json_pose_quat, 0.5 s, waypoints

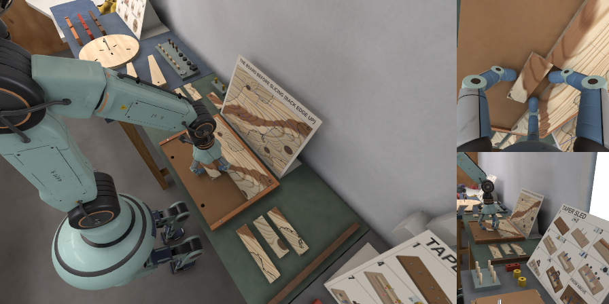R 316 11 29, 8 1 -100, 99 14 8, 57, tips 0 -38 140, 30 19 138, -30 19 137. Base. Camera 208 -352 693, 23 49 -84, 90 -44 0
{"arm": {"position": [0.316, 0.011, 0.029], "rotation": [0.024, 0.654, 0.756, 0.030], "gripper": 0.057, "thumb": [0.000, -0.038, 0.140], "index": [0.030, 0.019, 0.138], "middle": [-0.030, 0.019, 0.137]}, "base": [0.000, 0.000, 0.000]}

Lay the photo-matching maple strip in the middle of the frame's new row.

{"arm": {"position": [0.345, 0.016, 0.031], "rotation": [0.039, 0.653, 0.755, 0.052], "gripper": 0.059, "thumb": [0.000, -0.037, 0.139], "index": [0.031, 0.019, 0.138], "middle": [-0.031, 0.019, 0.138]}}
